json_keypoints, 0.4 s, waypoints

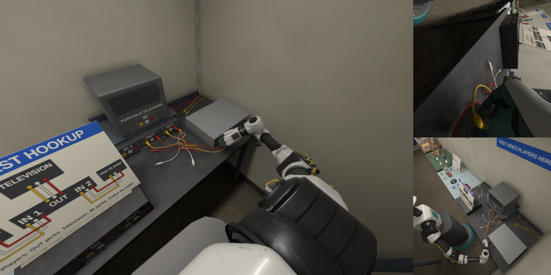R 437 -476 48, 67 7 -74, -10 100 0, 11, tips 15 29 124, 15 65 126, 7 43 74, -10 41 65, -21 39 59. Base. Head -38 45. Camera 66 -56 670, 54 -43 -73, -62 -79 1
{"arm": {"points": [356.3, -484.3, 137.3, 438.1, -491.5, 48.5, 435.1, -461.1, 48.5], "thumb": [15.1, 28.8, 124.4], "index": [15.3, 65.4, 125.7], "middle": [6.6, 43.3, 73.8], "ring": [-9.6, 40.8, 65.1], "little": [-21.3, 38.9, 58.8]}, "base": [0.0, 0.0, 0.000], "head": [-0.667, 0.790]}

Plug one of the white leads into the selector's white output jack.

{"arm": {"points": [337.7, -479.4, 169.5, 423.5, -490.1, 84.9, 421.9, -460.0, 84.9], "thumb": [15.2, 28.7, 124.4], "index": [15.2, 65.1, 125.6], "middle": [6.5, 43.1, 73.3], "ring": [-9.6, 40.6, 66.4], "little": [-21.3, 38.9, 59.2]}, "base": [0.1, 0.0, 0.000]}
